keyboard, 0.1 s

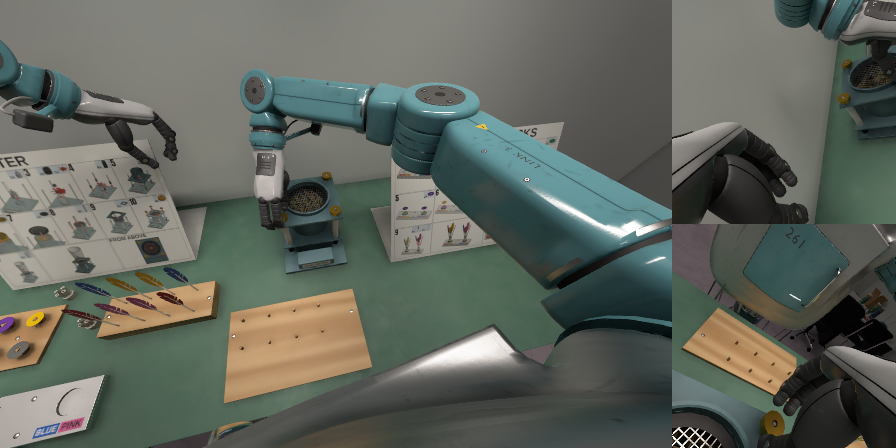R -117 372 308, 0 100 -1, -11 -1 -99, 31, tips 15 24 124, 21 70 125, 4 70 125. L -358 283 385, 0 100 0, -57 0 -82, 19, tips 15 -30 125, 21 -64 126, 4 -64 125. Base. Head -19 53. Camera 535, 0 80 60, 100 0 0

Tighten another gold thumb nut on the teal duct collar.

R> d1 f1 q3
